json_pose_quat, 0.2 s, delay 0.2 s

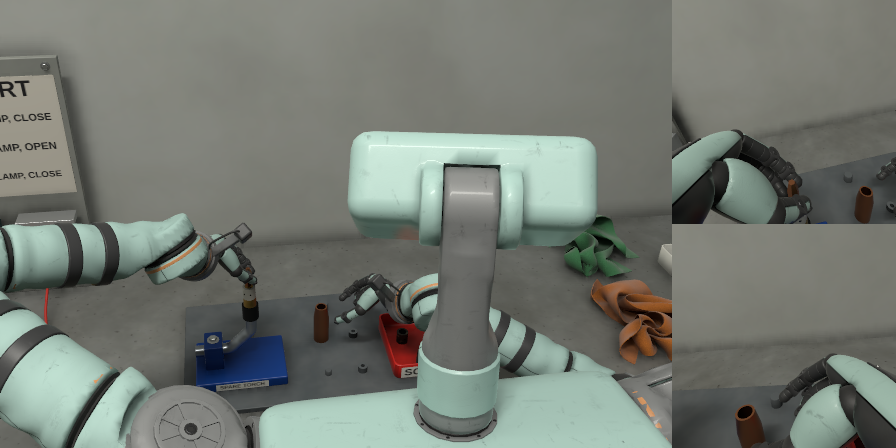R 546 7 81, 22 75 -62, 96 -28 0, 29, tips 13 11 104, 13 68 105, 6 37 62. L 503 159 189, 12 -58 -81, -98 -20 0, 8, tips 17 -28 104, 21 -49 105, 4 -49 104. Base. Camera -357 172 805, 84 -14 -52, -16 -99 1
{"right": {"position": [0.546, 0.007, 0.081], "rotation": [0.261, -0.721, -0.539, -0.349], "gripper": 0.029, "thumb": [0.013, 0.011, 0.104], "index": [0.013, 0.068, 0.105], "middle": [0.006, 0.037, 0.062]}, "left": {"position": [0.503, 0.159, 0.189], "rotation": [0.194, 0.737, -0.601, 0.240], "gripper": 0.008, "thumb": [0.017, -0.028, 0.104], "index": [0.021, -0.049, 0.105], "middle": [0.004, -0.049, 0.104]}, "base": [0.000, 0.000, 0.000]}

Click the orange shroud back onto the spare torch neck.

{"right": {"position": [0.545, 0.007, 0.081]}, "left": {"rotation": [0.195, 0.738, -0.600, 0.240], "gripper": 0.041, "thumb": [0.013, -0.013, 0.104], "index": [0.020, -0.067, 0.105], "middle": [0.005, -0.066, 0.105]}}
